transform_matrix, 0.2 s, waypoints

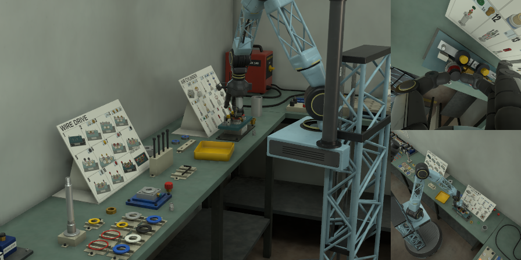R 548 -165 108, 12 -12 -99, 67 -73 17, 19, tips 0 -24 157, 30 103 173, 0 18 161, -30 94 176. Base. Camera -811 2099 809, 55 -78 -28, -82 -57 -1
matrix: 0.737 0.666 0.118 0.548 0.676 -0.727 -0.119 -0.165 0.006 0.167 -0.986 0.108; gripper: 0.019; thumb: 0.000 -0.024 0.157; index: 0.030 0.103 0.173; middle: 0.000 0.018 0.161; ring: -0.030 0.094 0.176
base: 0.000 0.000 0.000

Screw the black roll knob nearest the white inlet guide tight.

matrix: 0.927 0.369 0.068 0.548 0.375 -0.914 -0.153 -0.168 0.006 0.167 -0.986 0.107; gripper: 0.004; thumb: 0.000 -0.015 0.155; index: 0.030 0.108 0.170; middle: 0.000 0.005 0.153
